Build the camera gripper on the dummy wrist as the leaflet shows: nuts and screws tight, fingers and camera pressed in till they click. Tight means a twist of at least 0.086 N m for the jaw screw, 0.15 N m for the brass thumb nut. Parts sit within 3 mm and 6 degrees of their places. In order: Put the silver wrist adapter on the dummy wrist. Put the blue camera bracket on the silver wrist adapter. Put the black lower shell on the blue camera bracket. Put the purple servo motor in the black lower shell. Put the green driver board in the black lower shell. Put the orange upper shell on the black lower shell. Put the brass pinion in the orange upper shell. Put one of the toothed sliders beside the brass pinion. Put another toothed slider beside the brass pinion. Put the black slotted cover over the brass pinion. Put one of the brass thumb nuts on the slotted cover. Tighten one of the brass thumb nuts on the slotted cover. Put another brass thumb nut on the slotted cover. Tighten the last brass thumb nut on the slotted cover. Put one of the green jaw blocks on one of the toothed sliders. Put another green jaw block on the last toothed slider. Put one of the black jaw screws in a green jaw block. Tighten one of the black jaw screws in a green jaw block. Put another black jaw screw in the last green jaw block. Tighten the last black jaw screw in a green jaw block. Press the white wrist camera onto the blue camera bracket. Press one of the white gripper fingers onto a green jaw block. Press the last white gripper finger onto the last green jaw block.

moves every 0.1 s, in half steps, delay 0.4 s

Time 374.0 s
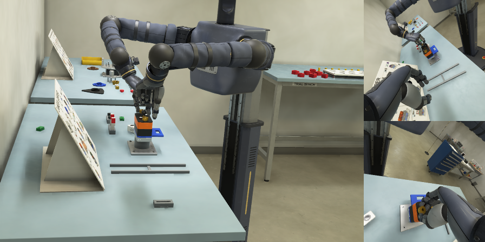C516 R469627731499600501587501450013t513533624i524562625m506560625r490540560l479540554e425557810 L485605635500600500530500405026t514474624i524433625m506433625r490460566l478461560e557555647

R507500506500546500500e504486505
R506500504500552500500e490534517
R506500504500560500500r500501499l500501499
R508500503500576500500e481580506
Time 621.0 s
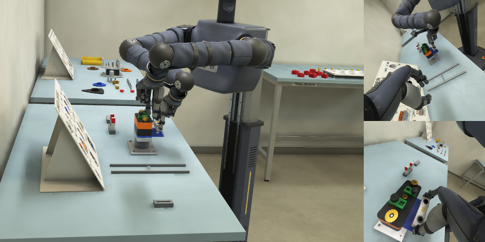C516 R487638722475597494479500598081t515500625i523596627m506594625r490543556l478542551e454574753 L485604635500600500530500405026t514474624i524433625m506433625r490460566l478461560e557553647

hold
hold
Rt499514501m500487500
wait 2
R498502501501500502500
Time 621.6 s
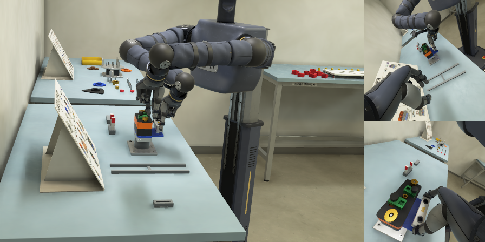C516 R487638722475597494479501598081t515500625i523596627m506594625r490543556l478542551e454574753 L485605635500600500530500405026t514474624i524433625m506433625r490460566l478461560e557553647

R497504499502500504500
R499506498
R502506499
R500506500
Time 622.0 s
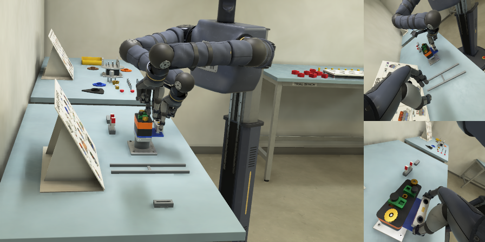C516 R487638722475597494479501598081t515499625i523596627m506593626r490543556l478542551e454574753 L485605635500600500530500405026t514474624i524433625m506433625r490460566l478461560e557553647

R500506500
R500506500
R501504502
hold
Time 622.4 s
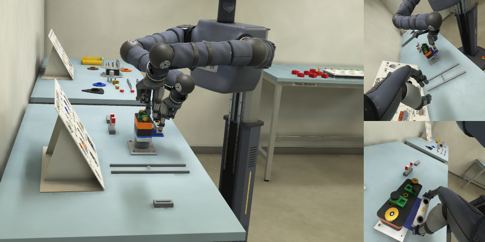C516 R487639722474596495479500598081t515499625i523596627m506593626r490543556l478542551e454575753 L485605635500600500530500405026t514474624i524433625m506433625r490460566l478461560e557553647

hold
hold
hold
R500500500
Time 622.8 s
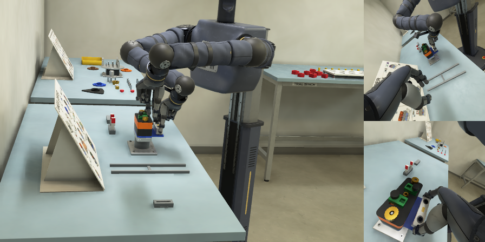C516 R487640722474596495479500598081t515499625i523596627m506593626r490543556l478542551e455576753 L485605635500600500530500405026t514474624i524433625m506433625r490460566l478461560e557553647

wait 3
R500502500
R500504500
R500504500e499508503
R500506500e501512502
R500508500
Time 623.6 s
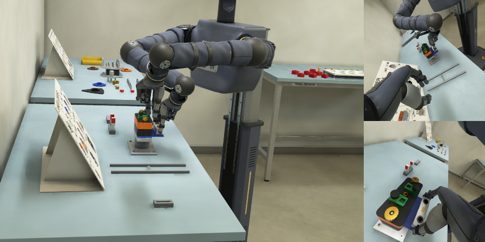C516 R487640722474596495479500598081t515499625i523596627m506593626r490543556l478542551e455576753 L485605635500600500530500405026t514474624i524433625m506433625r490460566l478461560e557553647

R500508500
hold
hold
hold
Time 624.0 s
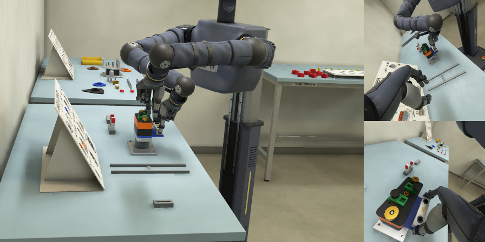C516 R487641722474596495479500598081t515499625i524596627m506593626r490543556l478542551e455577753 L485604635500600500530500405026t514474624i524433625m506433625r490460566l478461560e557553647

hold
hold
R500504500
R500500500
R498498501
R500496500
R500496500
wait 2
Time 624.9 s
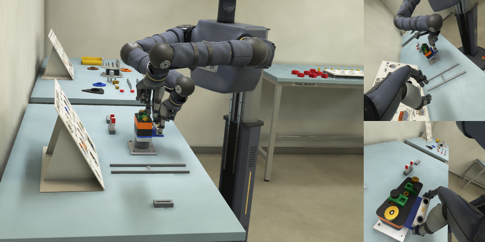C516 R487641722474596495479500598081t515499625i524596627m506593626r490543556l478542551e455577753 L485605635500600500530500405026t514474624i524433625m506433625r490460566l478461560e557553647

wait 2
Rt500507501i500499500m500493500
R501500502t501500500i500499500m500499500
Rt500499500i500502500m500501500
Rt500498500i500503499m500503500
Rt500498500m500503500
R500500500i500501500
Ri500498501
Rt500498500i500499501m500505500r500499502l500499501
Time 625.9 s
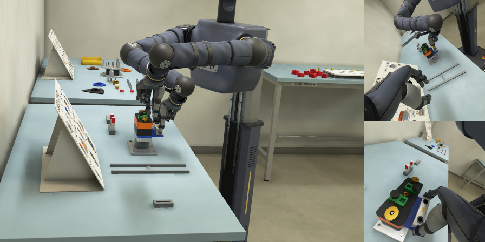C516 R487641722474596495479500598083t515497625i523596627m506594626r490543556l478542551e455577753 L485604635500600500530500405026t514474624i524433625m506433625r490460566l478461560e557553647

R500496500t500497500i500501500r500498506l501498506
R500474500i500503499r500498506e498476496
R500448500e496450495
R500422500i500502499r500499503e496426495
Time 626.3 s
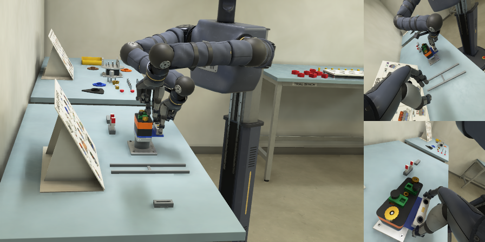C516 R487641722474596495479500598088t514495625i523599626m506597626r490543556l478542551e454577753 L485605635500600500530500405026t514474624i524433625m506433625r490460566l478461560e557553647

R501408502t501499500r500499503l500500502e499412498 Le500500500
R501414502i500502500r500499503e504416498
R500432500r500500502l500500502e503434503
R500460500m500501499r500500502e504466500
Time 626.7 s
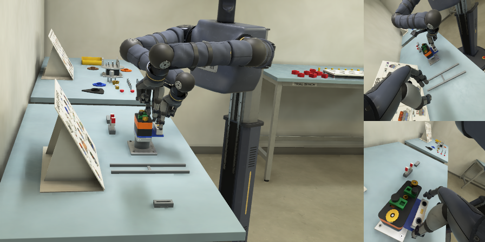C516 R486635722474596495479500598093t514493624i523600626m506602626r490541562l479539556e454572753 L485605635500600500530500405026t514474624i524433625m506433625r490460566l478461560e557553647

Rl500500501e504488498
Rt500499500
hold
hold
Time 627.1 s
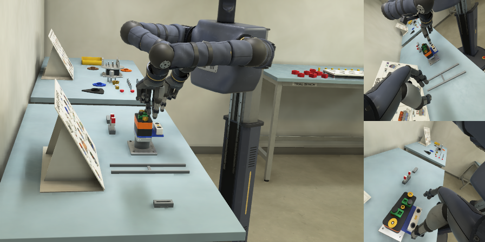C516 R487618722474596494479500598095t515492624i524602625m506602626r490540565l479539558e454555753 L485604635500600500530500405026t514474624i524433625m506433625r490460566l478461560e557553647

R500500500i499500500m500493500
Rt500499499i496502499m499468493
Rt500497499i494503499m499447472
Ri493503499m500452455
Rm501473462
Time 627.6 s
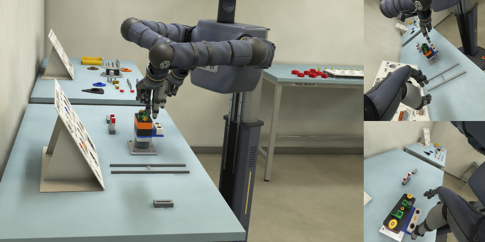C516 R487616722474596495479500598096t515491624i524602625m506603625r490540566l478539559e454553753 L485605635500600500530500405026t514474624i524433625m506433625r490460566l478461560e557553647

Rt500499500m501492479
Rm501498493
Rm500500494
R495502504500502500500t500504501i500496501m500500496
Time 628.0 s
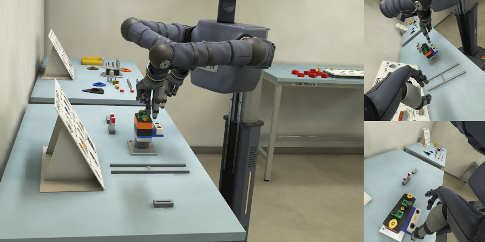C516 R487616722474596495479500598075t515489623i518605624m505551599r490540566l478539559e454553753 L485605635500600500530500405026t514474624i524433625m506433625r490460566l478461560e557553647

R476508519498520496500t500512501i500488501
R454514539495542493500i500488500
R436520554494558492500t500513500i500492499e435482576
R426522560493566490500t500512500i500491499e437460588
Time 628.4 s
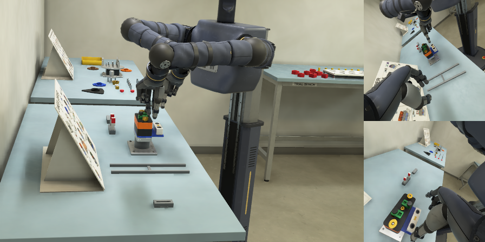C516 R487616722474596495479500598071t515488623i515604624m506543577r490540566l478539559e454553753 L485605635500600500530500405026t514474624i524433625m506433625r490460566l478461560e557553647

R424520561493568488500t500514500i500487500e437474601
R428520561493568488500t500514500i500487500e437500612
R426522562493568488500t500512500i500488500
R425524563493568488500t500510500i500489500
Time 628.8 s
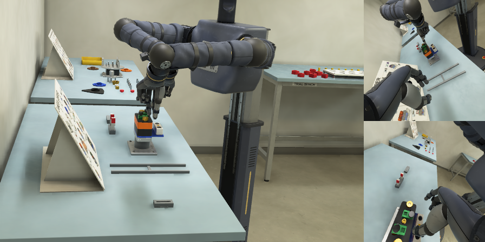C516 R478619729477597499505503600051t515500624i515590625m506543574r490540566l478539559e445553762 L485605635500600500530500405026t514474624i524433625m506433625r490460566l478461560e557553647

R425524563492568491500t500508500i500495500
R427522564492566491500t500501500i500496500
R427522564493566490500t500503500
R430526560493564490500i500497500
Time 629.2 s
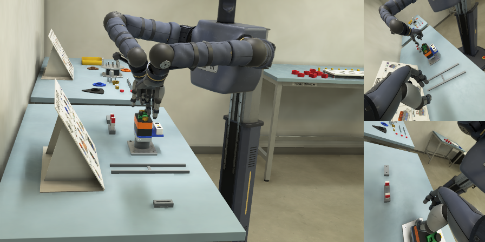C516 R462624742486599503554505584028t515517624i515576625m506543574r490540566l478539559e431552785 L485605635500600500530500405026t514474624i524433625m506433625r490460566l478461560e557553647

R444540548494550492500t501511498i501488498m500500498r500500498l501500499
R461552532496534495500t500502500i500498500m500501500r500500499l501500500
R482548514499516498500i499502500m500500501r500500501e501518517
R494536502m500500501r500500501l500500501
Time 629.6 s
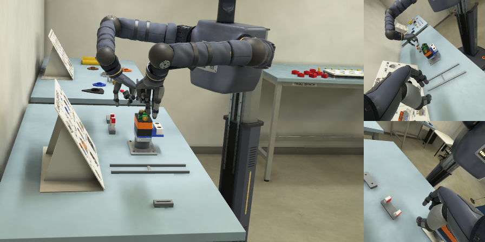C516 R446629755495600502588503548019t515522624i516570625m506543574r490540566l478539559e425558813 L485605635500600500530500405026t514474624i524433625m506433625r490460566l478461560e557553647

R501520497
hold
hold
hold
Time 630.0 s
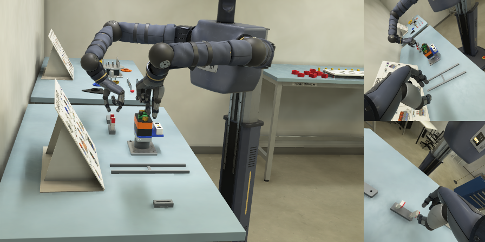C516 R438638763500600500598500522012t515527624i516565625m506544574r490540565l479539559e425564825 L485604636500600500530500405026t514474624i524433625m506433625r490460566l478461560e557553647

hold
hold
hold
hold
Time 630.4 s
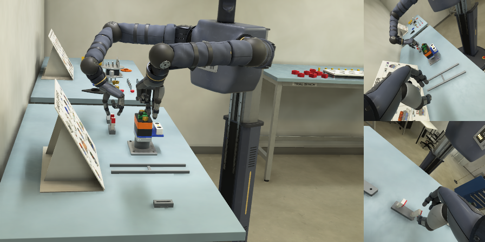C516 R438641762500600500598500522015t515526624i515568625m506544574r490540566l479539560e425565824 L485605635500600500530500405026t514474624i524433625m506433625r490460566l478461560e557553647

R502516499500502500500
R501532497
R501536497497502499500
R499528498
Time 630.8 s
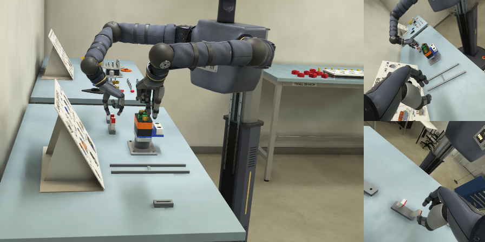C516 R438641762500600500598500522015t515526624i515568625m506544574r490540566l479539560e425565824 L485605635500600500530500405026t514474624i524433625m506433625r490460566l478461560e557553647

R501522502500500500500
R503520501
R502512499
R500504500
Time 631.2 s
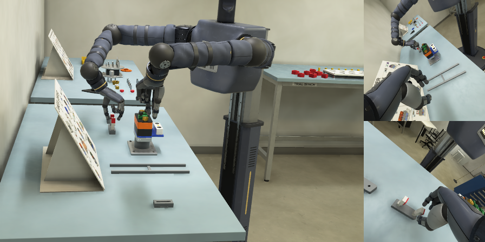C516 R438647762500600499598500521015t515526624i515568625m506544574r490540566l479539560e425568824 L485605635500600500530500405026t514474624i524433625m506433625r490460566l478461560e557553647

hold
hold
Rt500506500i500496500
hold
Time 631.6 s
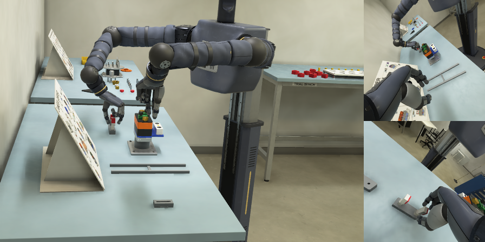C516 R438650762500600500598500521015t515526624i515568625m506544574r490540566l479539560e425570823 L485605635500600500530500405026t514474624i524433625m506433625r490460566l478461560e557553647

Ri500496500
Rt500504500i500496500
Rt500504500i500496500
Rt500504500i501496500
Rt500502500i501495500
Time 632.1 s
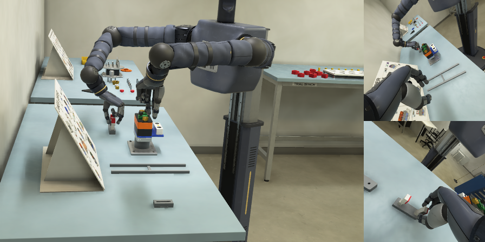C516 R438650762500600500598500521009t515530624i515565625m506543574r490540566l479539560e425570823 L485605635500600500530500405026t514474624i524433625m506433625r490460566l478461560e557553647

Rt500504499i500495499
Rt501510497i501491497m500500497r500500497l500500498
Rt501515495i502487495
Rm500500497r500500497l501500497
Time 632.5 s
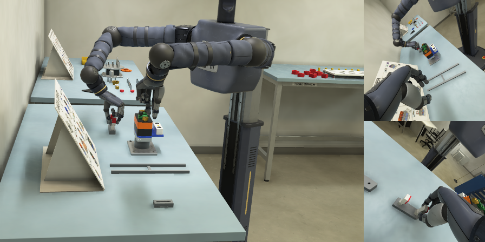C516 R438650762500600500598500521004t515533625i516562626m506543574r490540566l479539560e425570823 L485605635500600500530500405026t514474624i524433625m506433625r490460566l478461560e557553647

R500500500t501515495i502486495m500500497r500500497
Rm500500497r500500497l501501498
Rm500500497r500500497l500500498
hold
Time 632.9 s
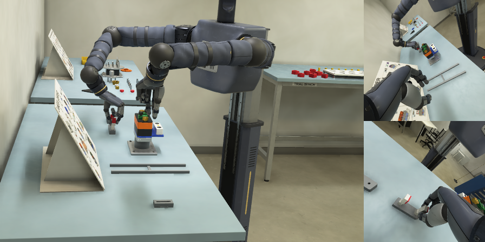C516 R438650762500600500598500521002t515534624i516560625m506544572r490540564l479539558e425570823 L485605635500600500530500405026t514474624i524433625m506433625r490460566l478461560e557553647

Rm500500497r500500497l500500498
hold
hold
R500486500t502515495m500500497r500501498l500501498e499488498
R500472500
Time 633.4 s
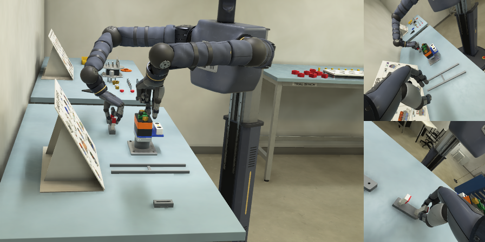C516 R438650762500600500598500521002t515535624i516560625m506544568r490540560l479540555e425570823 L485605635500600500530500405026t514474624i524433625m506433625r490460566l478461560e557553647

R500464500
R501456502m500501498r499501499l500501499
R500430500
R500406500e503456516 Le498500501
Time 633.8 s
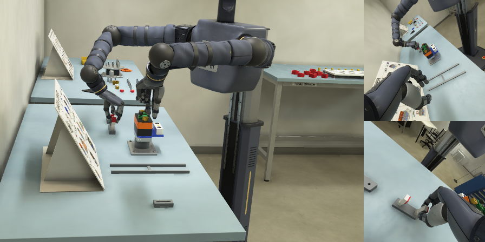C516 R438648762500600500598500521002t515535624i516560625m506544565r491540558l479541553e425569823 L485604635500600500530500405026t514474624i524433625m506433625r490460566l478461560e557553647

R503388497r500502499e504448514
R511384489e504452505
R531408461501502497500e500462474
R554444429e496474439
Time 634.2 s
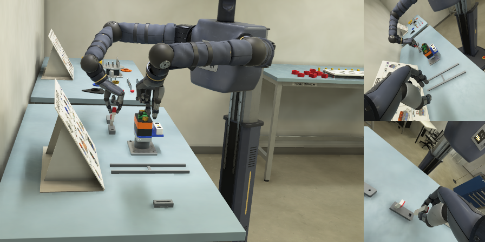C516 R438636762500600500598500521003t515535624i516560625m507545562r490541556l478542551e425564825 L485605635500600500530500405026t514474624i524433625m506433625r490460566l478461560e557553647

R570474405501504497500e495486417
R575494396501504497500e498496405
R576500398501504497500e504502398
R575502400498504496500e510502402
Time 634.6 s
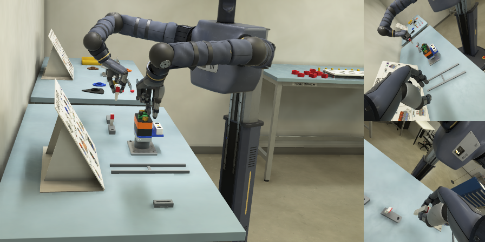C516 R443615757501600500598499520003t515535624i516560625m507545562r490543556l478542551e426554826 L485604636500600500530500405026t514474624i524433625m506433625r490460566l478461560e557553647

R569502412498504496500e514506411
R557502425e516506426
R535512455e511510454
R516518480e505510481
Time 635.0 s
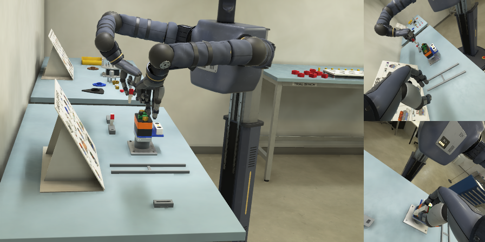C516 R459613735502600501598498518003t515535624i516560625m507545562r490543556l478542551e426552806 L485605635500600500530500405026t514474624i524433625m506433625r490460566l478461560e557553647

R503514497e501506493
hold
hold
hold
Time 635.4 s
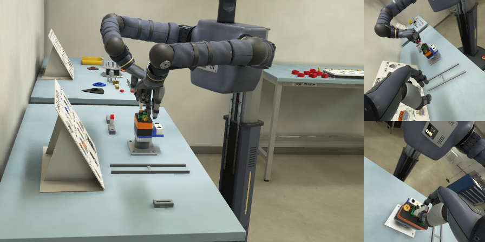C516 R469614722503600501599496516003t515535624i516560625m507545562r490543556l478542551e429554790 L485605635500600500530500405026t514474624i524433625m506433625r490460566l478461560e557553647

hold
R500500500
hold
hold
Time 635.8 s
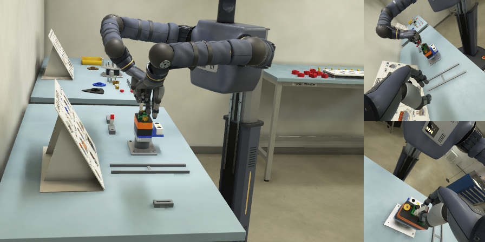C516 R469615722504600501599496516003t515535624i516560625m507545562r490543556l478542551e429554789 L485604635500600500530500405026t514474624i524433625m506433625r490460566l478461560e557553647

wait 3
R504502500500496496500
R507504501499494494500
R504506500500496496500
R501506502
R501506502
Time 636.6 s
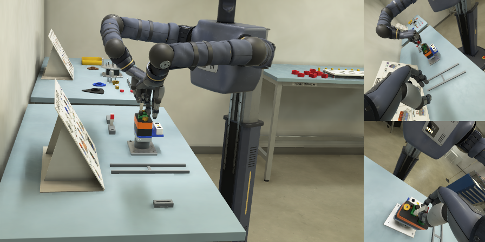C516 R469615722504600500599496516003t515535624i516560625m507545562r490543556l478542551e429554789 L485605635500600500530500405026t514474624i524433625m506433625r490460566l478461560e557553647

R500506500
R500506500
R500506500
hold
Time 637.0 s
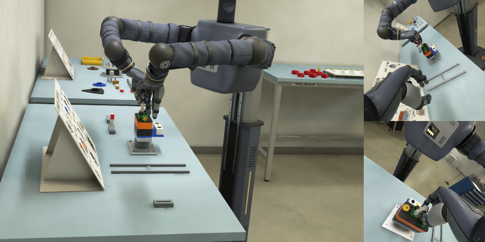C516 R470616722507600501598493519003t515535624i516560625m507545562r490543556l478542551e429556789 L485605635500600500530500405026t514474624i524433625m506433625r490460566l478461560e557553647

hold
hold
hold
hold
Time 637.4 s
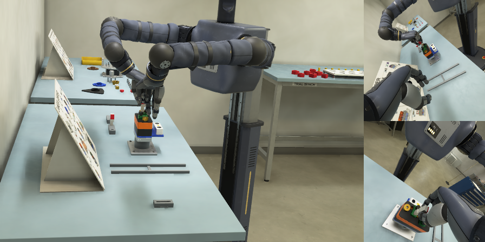C516 R470618722507600501598493519003t515535624i516560625m507545562r490543556l478542551e429557788 L485605635500600500530500405026t514474624i524433625m506433625r490460566l478461560e557553647

R500504500500498500500
R500508500500496500500
R501508502
R501506502
R500506500
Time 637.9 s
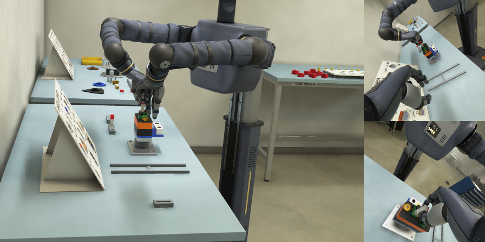C516 R470618722507600501598493519003t515535624i516560625m507545562r490543556l478542551e429557788 L485605635500600500530500405026t514474624i524433625m506433625r490460566l478461560e557553647

R500506500
hold
hold
hold
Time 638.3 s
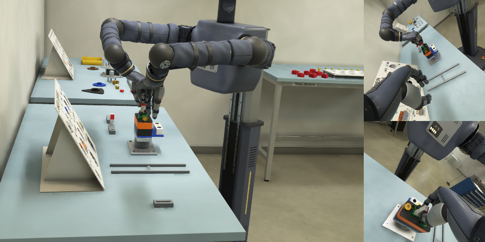C516 R470619722507600501598493521003t515535624i516560625m507545562r490543556l478542551e429558788 L485605635500600500530500405026t514474624i524433625m506433625r490460566l478461560e557553647

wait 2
R501502502
R501498502
R500498504
hold
R498498505
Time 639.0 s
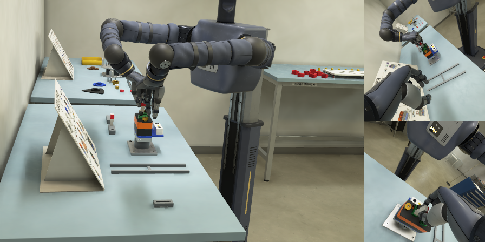C516 R470620722507600501598493521003t515535624i516560625m507545562r490543556l478542551e429558788 L485605635500600500530500405026t514474624i524433625m506433625r490460566l478461560e557553647

R498496505500502500500
hold
hold
hold
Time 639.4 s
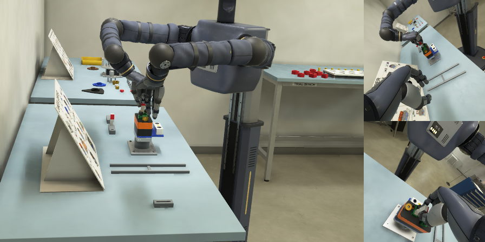C516 R470619723507600501598493521003t515535624i516560625m507545562r490543556l478542551e429558788 L485605635500600500530500405026t514474624i524433625m506433625r490460566l478461560e557553647

hold
hold
R500502500t501508498i501493498
R500504500t501500500i500499500
